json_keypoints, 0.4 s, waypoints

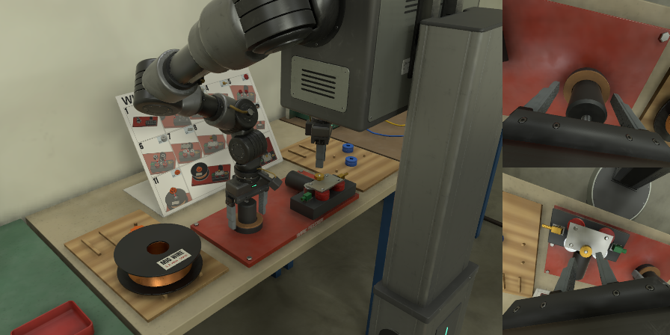R 316 -192 143, 0 0 -100, -53 85 0, 36. L 363 48 42, 3 0 -100, 3 100 0, 96. Base. Camera -414 755 731, 65 -61 -46, -69 -73 -1
{"right": {"points": [316.1, -192.1, 263.4, 330.5, -215.6, 143.3, 301.1, -168.4, 143.4]}, "left": {"points": [358.5, 48.1, 162.4, 364.4, 105.5, 42.4, 361.0, -9.9, 42.6]}, "base": [0.0, 0.0, 0.000]}

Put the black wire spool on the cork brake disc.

{"right": {"points": [318.0, -182.4, 264.0, 341.8, -207.7, 143.4, 294.8, -151.3, 144.7]}, "left": {"points": [358.1, 48.9, 189.7, 363.8, 106.2, 69.6, 360.4, -9.3, 69.9]}}
